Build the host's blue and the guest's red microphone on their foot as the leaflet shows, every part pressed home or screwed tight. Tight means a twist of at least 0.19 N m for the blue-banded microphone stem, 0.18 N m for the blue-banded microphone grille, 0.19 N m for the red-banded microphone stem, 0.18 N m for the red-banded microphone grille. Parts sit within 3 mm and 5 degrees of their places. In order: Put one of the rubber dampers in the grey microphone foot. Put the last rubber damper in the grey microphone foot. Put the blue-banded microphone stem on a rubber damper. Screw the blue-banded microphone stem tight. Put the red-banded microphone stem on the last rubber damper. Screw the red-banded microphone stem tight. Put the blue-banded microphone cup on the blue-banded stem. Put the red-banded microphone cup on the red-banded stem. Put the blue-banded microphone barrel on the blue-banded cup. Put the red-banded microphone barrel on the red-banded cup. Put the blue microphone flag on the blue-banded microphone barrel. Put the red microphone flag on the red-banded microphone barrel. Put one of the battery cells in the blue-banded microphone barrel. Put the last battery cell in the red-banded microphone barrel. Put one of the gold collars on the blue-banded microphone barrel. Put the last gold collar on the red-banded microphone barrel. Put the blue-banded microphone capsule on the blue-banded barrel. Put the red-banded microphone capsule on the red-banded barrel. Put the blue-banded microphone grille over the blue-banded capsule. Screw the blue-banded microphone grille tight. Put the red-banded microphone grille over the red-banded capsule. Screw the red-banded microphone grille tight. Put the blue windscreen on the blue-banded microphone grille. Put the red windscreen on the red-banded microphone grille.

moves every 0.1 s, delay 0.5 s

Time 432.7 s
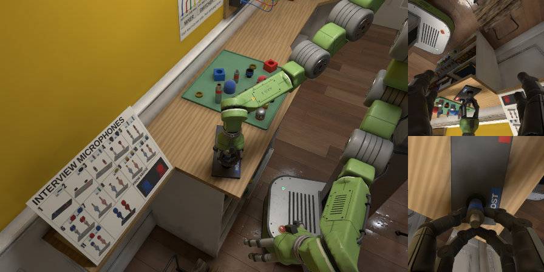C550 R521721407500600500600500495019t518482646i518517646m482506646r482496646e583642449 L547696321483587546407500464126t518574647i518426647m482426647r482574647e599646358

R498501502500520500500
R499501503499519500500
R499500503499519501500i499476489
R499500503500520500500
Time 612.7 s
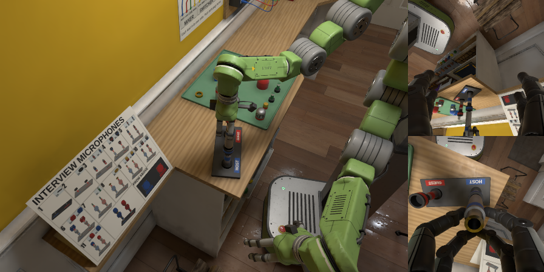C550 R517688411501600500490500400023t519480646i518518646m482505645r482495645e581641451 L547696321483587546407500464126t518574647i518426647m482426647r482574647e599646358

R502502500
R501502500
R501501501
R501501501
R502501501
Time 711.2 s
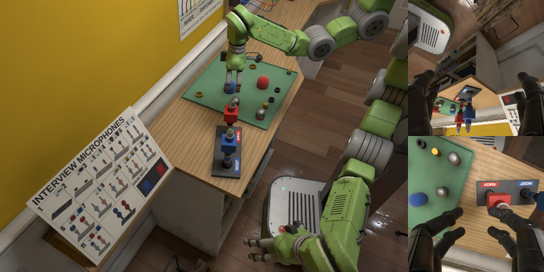C550 R527681467500600499490499400038t519473647i518527647m482527647r482473647e599645479 L547696321483587546407500464126t518574647i518426647m482426647r482574647e599646358

R518514545
R517514546
R516514546
R516514546
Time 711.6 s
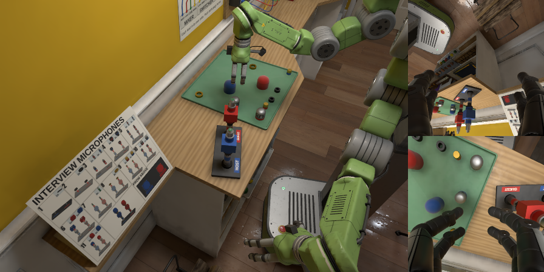C550 R534687487500600499490499400038t519473647i518527647m482527647r482473647e607650485 L547696321483587546407501464126t518574647i518426647m482426647r482574647e599646358

R516515545
R516514545
R517514544
R517514544
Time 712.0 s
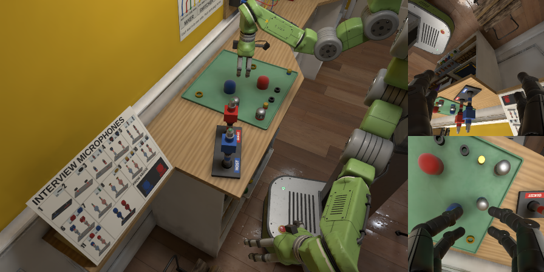C550 R540693506500600499490499400038t519473647i518527647m482527647r482473647e612653489 L547696321483587546407500464126t518574647i518426647m482426647r482574647e599646358

R517514545
R517514546
R516514546
R516515545
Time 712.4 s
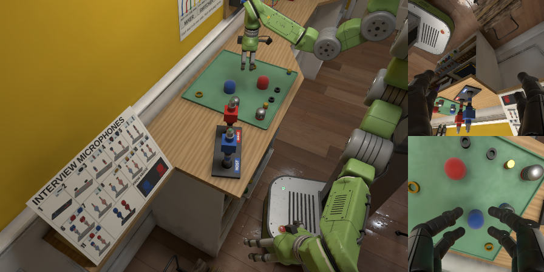C550 R547700526500600499490499400038t519473647i518527647m482527647r482473647e614655493 L547696321483587546407500464126t518574647i518426647m482426647r482574647e599646358

R516518544
R515521542
R512526537
R510529531
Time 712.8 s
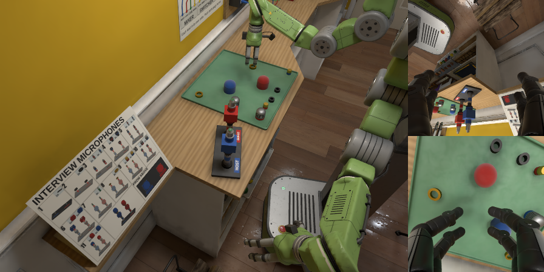C550 R554706545500600499490499400038t519473647i518527647m482527647r482473647e614655499 L547696321483587546407500464126t518574647i518426647m482426647r482574647e599646358

R508530523
R506528515
R503524506
R501520501
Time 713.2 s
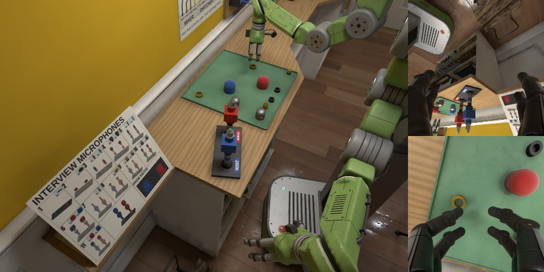C550 R560716563500600499490499400038t519473647i518527647m482527647r482473647e612655508 L547696321483587546407500464126t518574647i518426647m482426647r482574647e599646358

R500514499
R500508499
hold
hold
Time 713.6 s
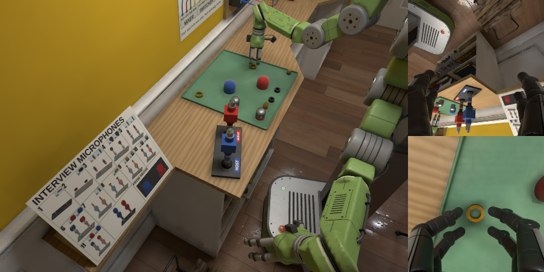C550 R562728570500600499490499400038t519473647i518527647m482527647r482473647e610656512 L547695321483587546407500464126t518574647i518426647m482426647r482574647e599646358

hold
hold
hold
R500500499
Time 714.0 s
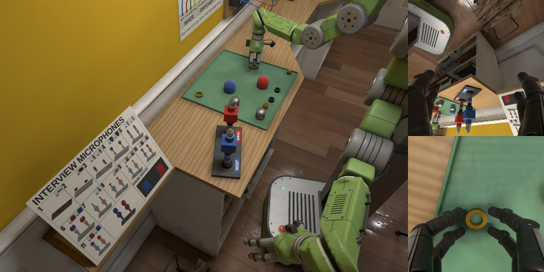C550 R562732570500600500490500400038t519473647i518527647m482527647r482473647e610656512 L547696321483587546407500464126t518574647i518426647m482426647r482574647e599646358

hold
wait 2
R501500500
R501502500
R501502500
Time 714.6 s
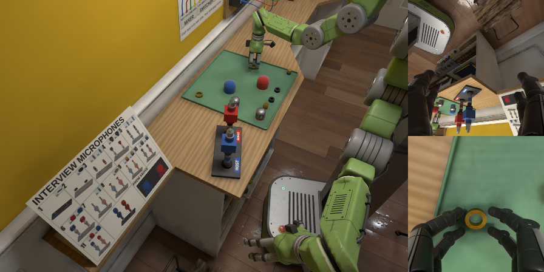C550 R562733570500600500490500400038t519473647i518527647m482527647r482473647e610657512 L547696321483587546407500464126t518574647i518426647m482426647r482574647e599646358

R501502500
R500502501
hold
R501501500
hold
R501501500
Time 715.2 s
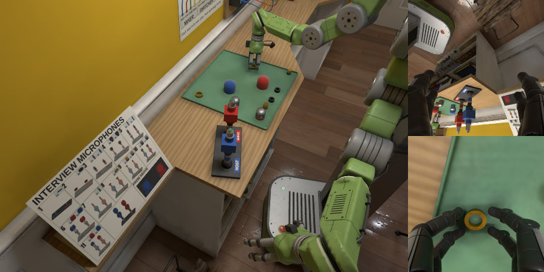C550 R562733570500600500490500400038t519473647i518527647m482527647r482473647e610657512 L547696321483587546407500464126t518574647i518426647m482426647r482574647e599646358

hold
hold
R501500500
hold
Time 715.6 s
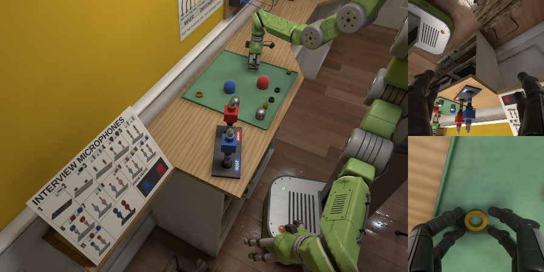C550 R562734570500600500490500400038t519473647i518527647m482527647r482473647e610657513 L547696321483587546407500464126t518574647i518426647m482426647r482574647e599646358

hold
Rt500506500i500495500m500495500r500505500
hold
Rt500506500i500495500m500495500r500505500
Rt500506500i500495500m500495500r500505500
Rt500506500i500495500m500495500r500505500
Rt500506500i500495500m500495500r500505500
Rt500506500i500495500m500495500r500505500
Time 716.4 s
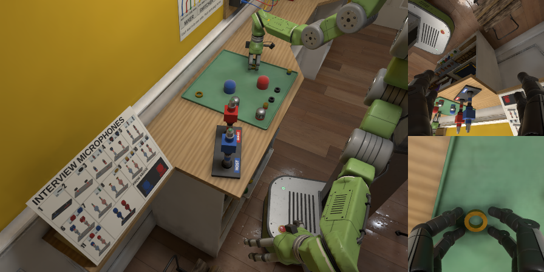C550 R562734570500600500490500400034t519476647i518525647m482525647r482475647e610657513 L547696321483587546407500464126t518574647i518426647m482426647r482574647e599646358

Rt500501500i500495500m500499500r500505500
Rt500503499i500496499m500496499r500504499
Rt500508496i500489495m500488495r500511495
Rt500514494i500482492m500481492r500517492
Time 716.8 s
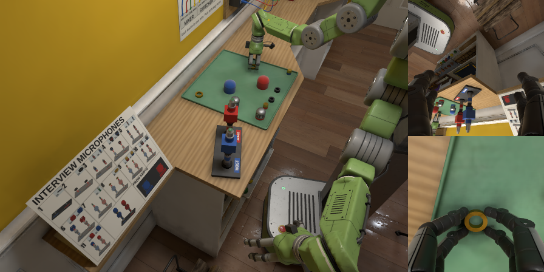C550 R562734570500600500490500400020t519483647i518519647m482520647r482481647e610657513 L547696321483587546407500464126t518574647i518426647m482426647r482574647e599646358

Rt499514494i500481492m500481492r500519492
Rt499512495r500518492
R501498500t499510495i500482492e500506499
R501495500
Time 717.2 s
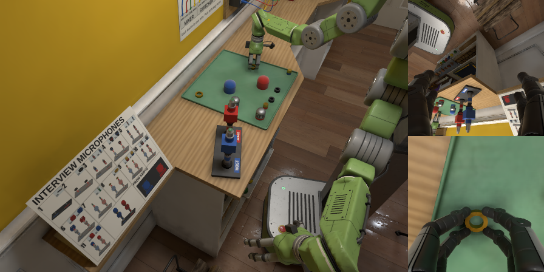C550 R562734570500600500490500400016t519485647i518517647m482518647r482483647e610657513 L547696321483587546407500464126t518574647i518426647m482426647r482574647e599646358

R501490500
R500484500
R499479496
R497475489
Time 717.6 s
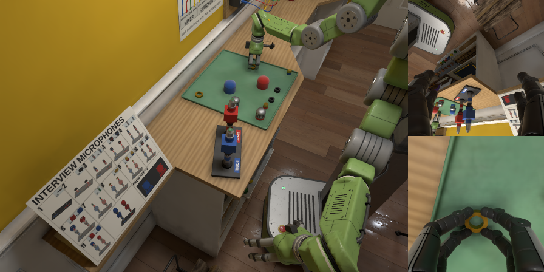C550 R562735570500600500490500400010t519489646i518515646m482515645r482485646e610657513 L547695321483587546407500464126t518574647i518426647m482426647r482574647e599647358

R495474478
R493476467
R490479459
R489480456
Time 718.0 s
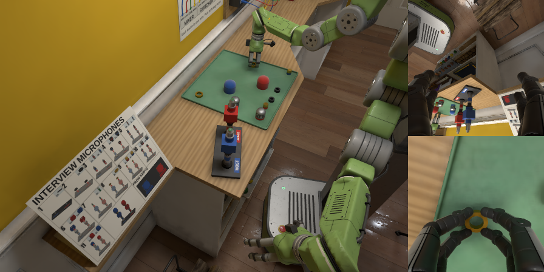C550 R562730570500600500490500400010t519489645i518515646m482515645r482485646e611658511 L547695321483587546407500464126t518574647i518426647m482426647r482574647e599647358

R489479455
R489479455
R488479456
R488478456
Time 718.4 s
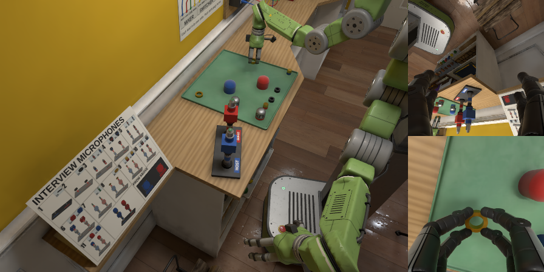C550 R559719559500600501490501400010t519489645i518515646m482515645r482485646e614659503 L547695321483587546407500464126t518574647i518426647m482426647r482574647e599647358

R489478456
R489479456
R489479455
R489478455
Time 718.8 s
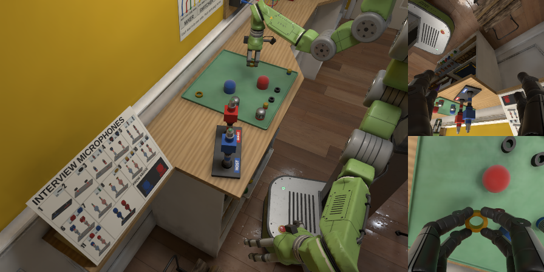C550 R554710540500600501490501400010t519489645i518515646m482515645r482485646e616659495 L547696321483587546407500464126t518574647i518426647m482426647r482574647e599647358

R489478455
R489478454
R488478455
R488478456
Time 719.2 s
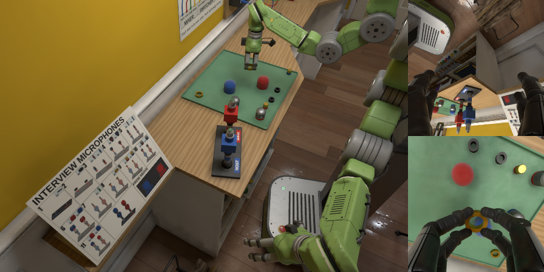C550 R549700521500600501490501400010t519489645i518515646m482515645r482485645e617657490 L547696321483587546407500464126t518574647i518426647m482426647r482574647e599647358

R489478456
R489478456t499509496
R489479456
R489481455
